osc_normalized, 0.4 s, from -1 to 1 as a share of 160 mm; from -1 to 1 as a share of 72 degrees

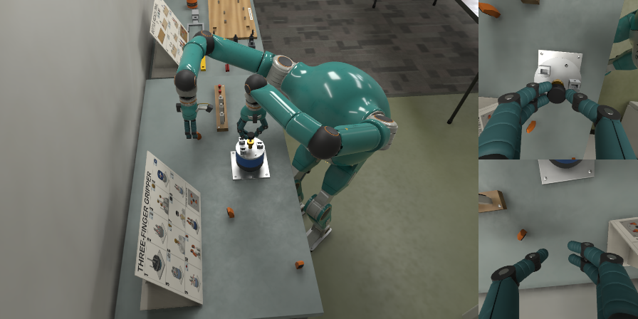R 518 -272 171, -1 0 -100, 66 75 0, 30, tips 0 -24 145, 12 22 146, -12 23 146. L 370 -107 182, -1 -6 -100, -82 57 -3, 20, tips 0 18 145, 12 -18 146, -12 -20 146. Base. Camera 1030 564 1153, -43 -48 -77, -75 66 0

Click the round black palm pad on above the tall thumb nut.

[0.000, 0.000, 0.000, 0.000, 0.000, 0.000, 0.53, 0.000, 0.000, 0.000, 0.000, 0.000, 0.000, 0.000, 0.000, 0.000, 0.007, 0.007, -0.079, -0.010, 0.009, 0.000, 0.91, 0.000, 0.008, 0.003, 0.000, -0.006, -0.002, 0.000, -0.007, 0.001, 0.000, 0.000, 0.000]
